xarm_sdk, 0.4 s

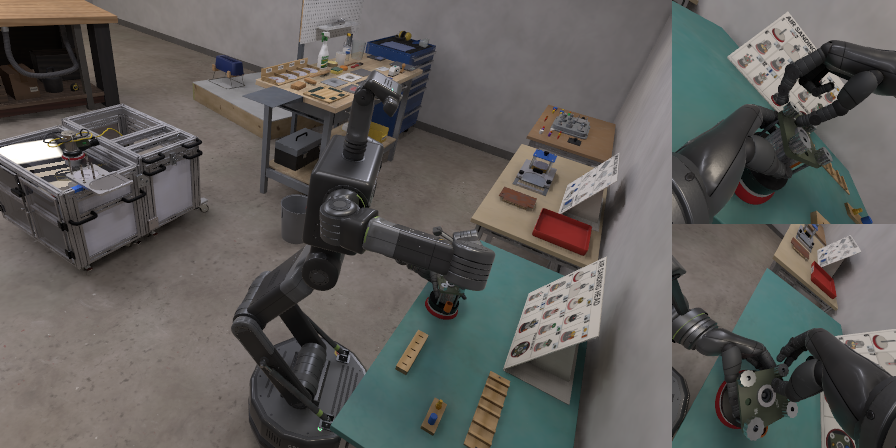R 407 50 948, 0 -1 -100, 49 87 -1, 27, tips 15 26 125, 23 68 126, 6 68 126, -10 41 66, -21 39 59. L 387 16 895, 33 -94 -9, -94 -33 2, 54, tips 0 -13 126, 28 -87 128, 3 -77 132, -13 -118 118, -30 -109 99. Base. Camera 105 -1127 1840, -9 82 -56, 97 21 14
right.set_servo_cartesian([407.4, 50.5, 947.8, -179.5, 0.5, 150.6])
right.set_gripper_position(235)
right.move_thumb(15.1, 26.4, 124.5)
right.move_index(23.3, 67.9, 125.9)
right.move_middle(5.9, 67.8, 125.6)
right.move_ring(-9.7, 40.5, 65.6)
right.move_little(-21.5, 38.9, 59.4)
left.set_servo_cartesian([387.5, 16.0, 895.1, 169.1, -84.7, -59.6])
left.set_gripper_position(476)
left.move_thumb(0.1, -13.1, 125.7)
left.move_index(28.4, -86.5, 128.2)
left.move_middle(2.5, -77.2, 132.2)
left.move_ring(-13.5, -117.9, 117.6)
left.move_little(-30.4, -108.9, 99.3)
base.move(0.0, 0.0, 0.0)

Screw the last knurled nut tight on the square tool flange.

right.set_servo_cartesian([409.4, 51.3, 948.1, -179.9, 0.2, 160.2])
right.move_thumb(15.2, 26.4, 124.6)
right.move_middle(5.9, 67.9, 125.5)
right.move_ring(-9.8, 41.3, 64.9)
right.move_little(-20.9, 38.8, 58.8)
left.set_servo_cartesian([387.5, 15.2, 895.7, 178.7, -84.9, -69.3])
left.set_gripper_position(349)
left.move_thumb(0.8, -44.1, 122.7)
left.move_index(25.6, -65.6, 127.5)
left.move_middle(2.8, -65.7, 129.6)
left.move_ring(-13.5, -117.4, 118.0)
left.move_little(-31.1, -110.4, 98.2)
base.move(0.1, 0.0, 0.0)
